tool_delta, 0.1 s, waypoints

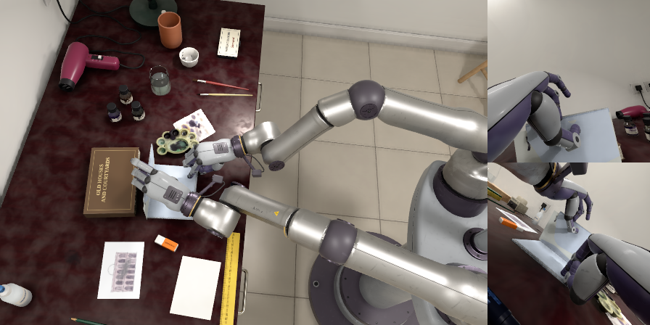R -83 1105 520, -59 79 -15, -77 -61 -19, 0, tips 23 49 88, 22 51 137, 6 36 98, -11 31 89. L -201 982 471, -68 44 58, 58 82 6, 34, tips 17 -13 126, 26 -89 127, 5 -36 99, -11 -31 88. Camera 1121, 6 89 45, 100 -7 0

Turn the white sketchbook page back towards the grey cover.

R506482503503501500500t500500500i499485493m500500500r500500500 L501500500500500500501t500500500i500500500m500500500r500500499
